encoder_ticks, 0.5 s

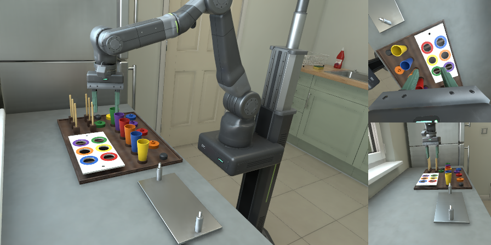R joints -1 36 70 0 74 -72, 606 -59 188, 0 0 -100, 96 -29 0, 56. Torso joints 455. Base. Camera 836 800 523, -49 -78 -39, -86 50 9
2041,2459,2847,2049,2886,1226,56,455,0,0,2048

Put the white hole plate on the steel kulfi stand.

2081,2518,2803,2047,2873,1005,56,455,0,0,2048
